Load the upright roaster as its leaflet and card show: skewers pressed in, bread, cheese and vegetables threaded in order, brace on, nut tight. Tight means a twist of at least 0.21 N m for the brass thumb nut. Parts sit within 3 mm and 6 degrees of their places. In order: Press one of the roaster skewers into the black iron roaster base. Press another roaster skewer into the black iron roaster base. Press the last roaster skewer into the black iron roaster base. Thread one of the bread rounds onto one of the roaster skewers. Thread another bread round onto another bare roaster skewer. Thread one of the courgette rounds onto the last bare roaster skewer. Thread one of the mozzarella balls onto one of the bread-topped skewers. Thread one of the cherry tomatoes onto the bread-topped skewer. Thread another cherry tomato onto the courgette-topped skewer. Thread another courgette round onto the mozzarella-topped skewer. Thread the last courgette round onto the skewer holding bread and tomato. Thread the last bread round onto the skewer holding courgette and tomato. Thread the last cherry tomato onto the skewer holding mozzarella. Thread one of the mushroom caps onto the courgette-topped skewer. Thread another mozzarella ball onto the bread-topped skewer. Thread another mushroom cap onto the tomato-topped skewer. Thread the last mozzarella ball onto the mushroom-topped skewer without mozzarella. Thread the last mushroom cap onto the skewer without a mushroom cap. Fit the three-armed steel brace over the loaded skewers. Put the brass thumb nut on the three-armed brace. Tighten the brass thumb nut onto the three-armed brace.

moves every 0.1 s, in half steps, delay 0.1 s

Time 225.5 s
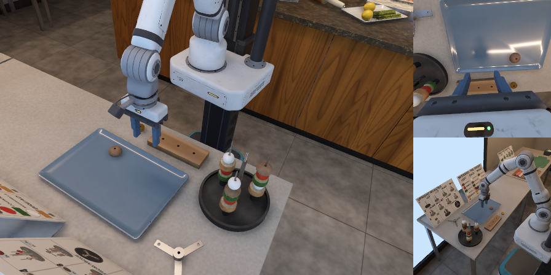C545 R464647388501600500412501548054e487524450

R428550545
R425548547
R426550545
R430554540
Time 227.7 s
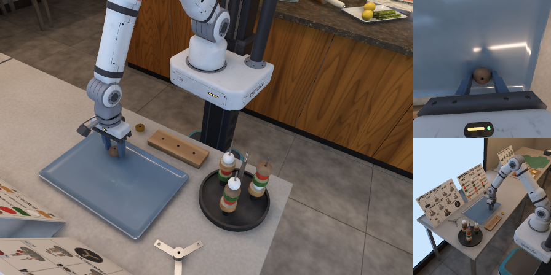C545 R439677402500600500412500548043e467539441

R502500500500500500496
hold
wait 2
R500490502
R500480502
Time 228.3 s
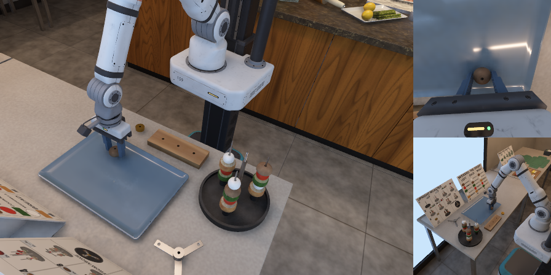C545 R439677402500600500412500548043e467539442

R498466502
R500456500
R508444497
R519436492
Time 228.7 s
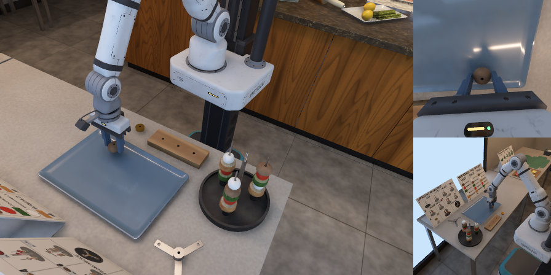C545 R439669402500600500412500548043e470533446

R540434483
R559438477
R576444475
R584448476
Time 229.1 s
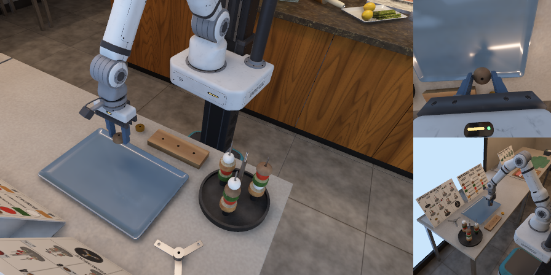C545 R446658399500600500412500548043e478527449

R588450477
R588450475
R586450475
R586450475
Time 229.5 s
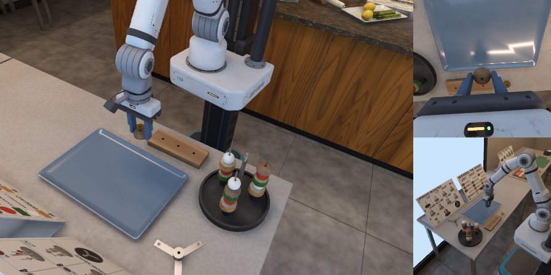C545 R466646394500600500412500548043e492520454

R584450474
R584450476
R584448476
R586450477
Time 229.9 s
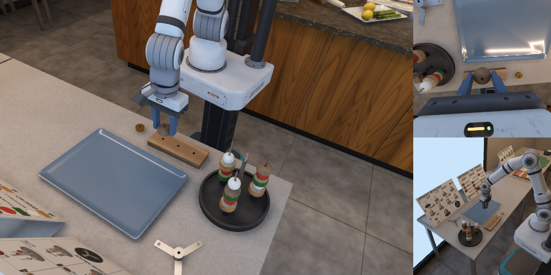C545 R482637389500600500412500548043e499517458

R588452477
R592456477
R594466476
R594478472
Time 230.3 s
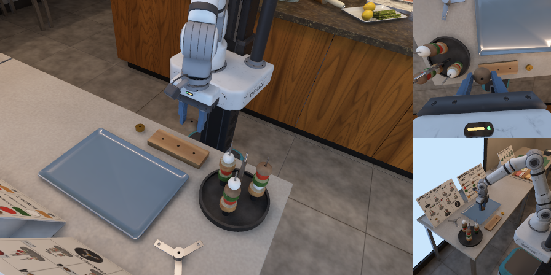C545 R500627385500600500412500548043e506515461

R586494473
R574504475
R561510480500500498500
R548512484
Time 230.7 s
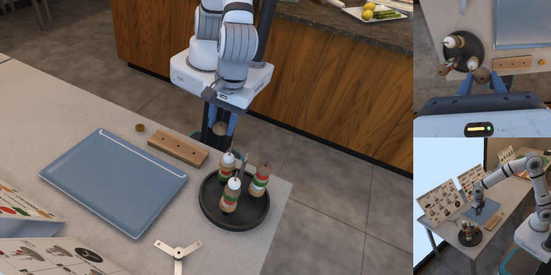C545 R518625380500600500412500548043e513516458

R529514492
R512514498
R504510501
hold
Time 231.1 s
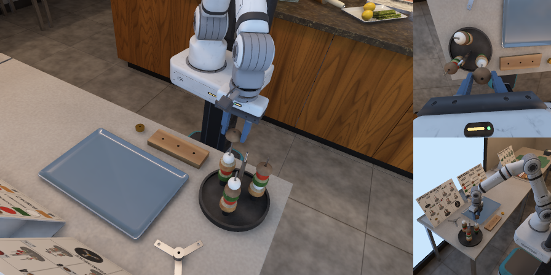C545 R525628378501600500412500548043e515518455

hold
hold
hold
R498502500
R498504498
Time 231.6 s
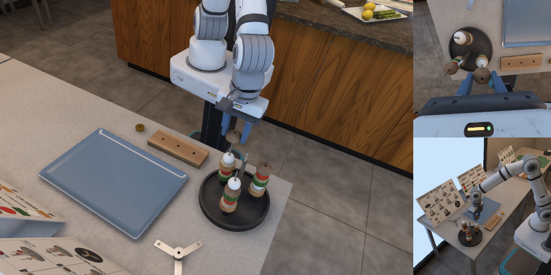C545 R525628378501600500412500548043e515518455

R500508498
R500508498
R500510498
R500512498
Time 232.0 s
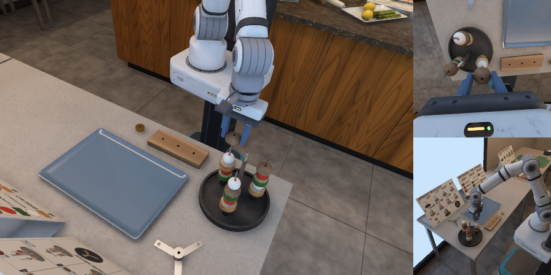C545 R525629377501600500412500548043e516519454

R500512498
R500510500
R500508502
R500506500
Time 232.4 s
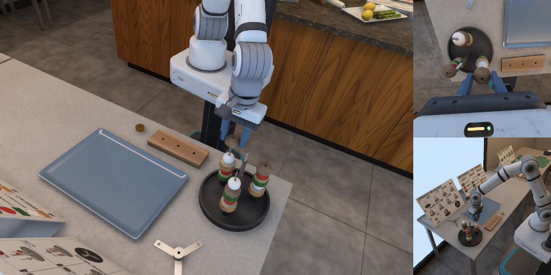C545 R525632377501600500412500548043e516520452

hold
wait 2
R500502500
R500508502
R500516500
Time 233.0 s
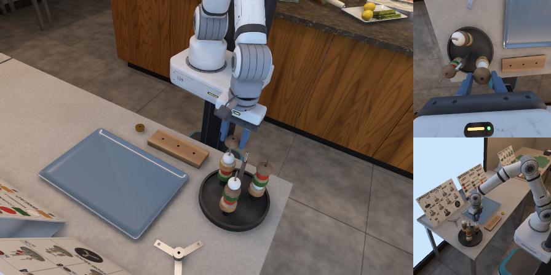C545 R525633377501600500412500548043e516520452

R502524500
R500532500
R500536500
R498532500
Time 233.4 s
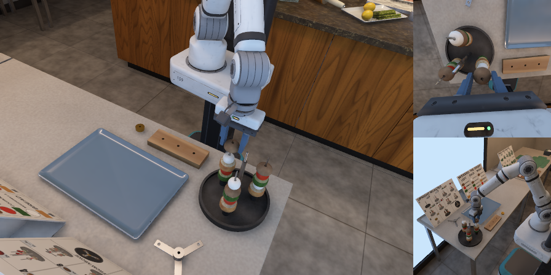C545 R525638377501600500412500548043e516522448

R500526500
R500520502
R500512502
R500504500
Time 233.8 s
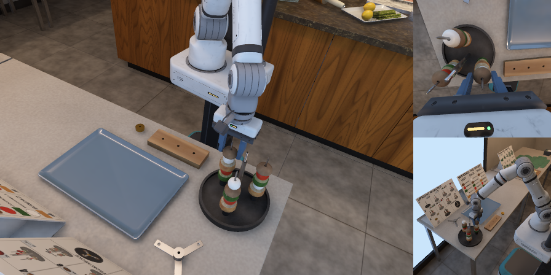C545 R525644377501600500412500548043e516523446

R500502500
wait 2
R500502500500500500515
R500502500500500500512
hold
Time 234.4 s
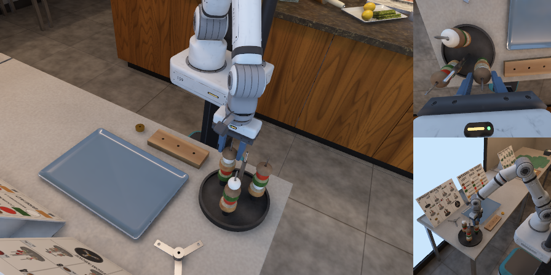C545 R525644377501600500412500548043e516524446

hold
hold
hold
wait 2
R500492500
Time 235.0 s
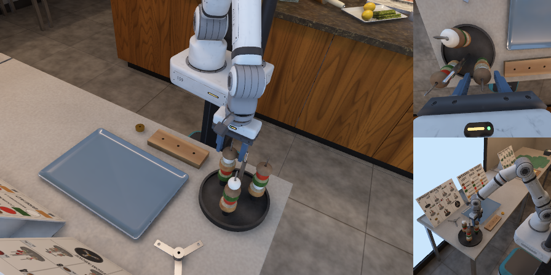C545 R525644377501600500412500548055e517524446

R502482500
R502468502
R501458504
R500444502
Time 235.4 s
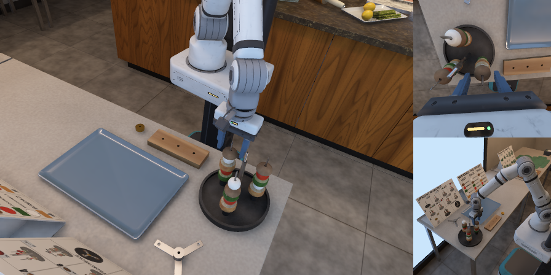C545 R525638377501600500412501548055e516521449

R497434496
R487438474500496500500
R474450450500490500496
R461472428502486500500
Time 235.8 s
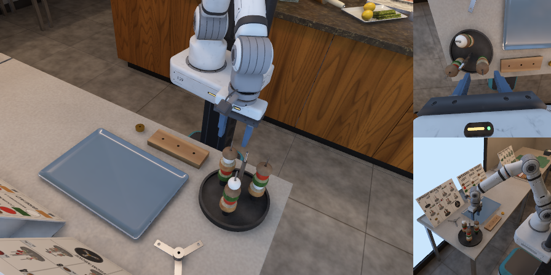C545 R523627374501600500411501546055e515519453

R452490419502482500500
R450498417500482500496
R454500420498482500500
R454504422498482502496
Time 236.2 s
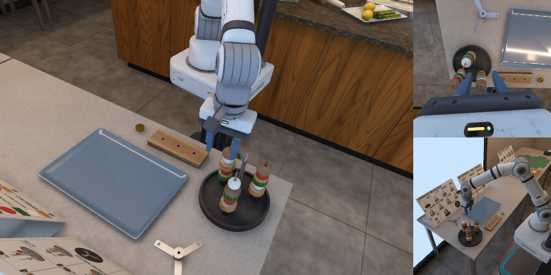C545 R513624356501600501406501533047e511528440

R449510423500482502500
R453522425500480500500
R457536428498480500500
R464550431498480500500
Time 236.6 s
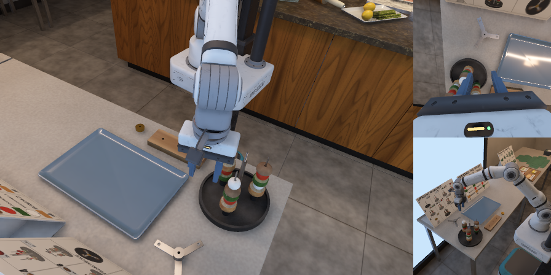C545 R505627342501600501402500522043e508536431

R468562435500480500500
R471574444500480500500
R476584451498480502500
R479584457498482502500
